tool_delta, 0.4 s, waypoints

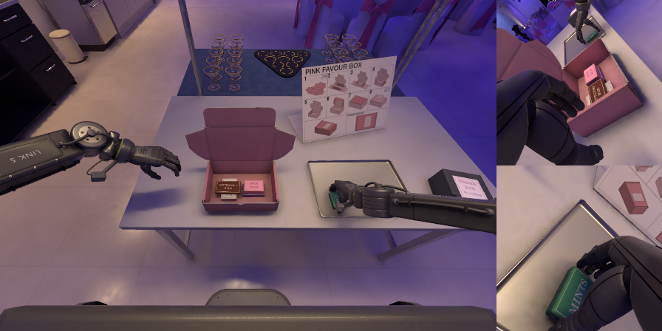R 306 615 315, 0 100 0, -3 0 100, 73, tips 13 -4 105, 17 81 106, 3 83 106, -10 82 102, -23 80 90. L -241 480 326, 17 98 3, -97 18 -17, 44, tips 13 -11 104, 17 -68 105, 4 -68 105, -10 -68 102, -23 -70 92. Base. Head 0 53. Camera 1415, 0 80 60, 100 0 0

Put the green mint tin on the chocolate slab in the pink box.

R500500500500500500489t500506500i500494500m500495500r500493500l499491501 L500500500t500500500r500500500l500501500 B500500500
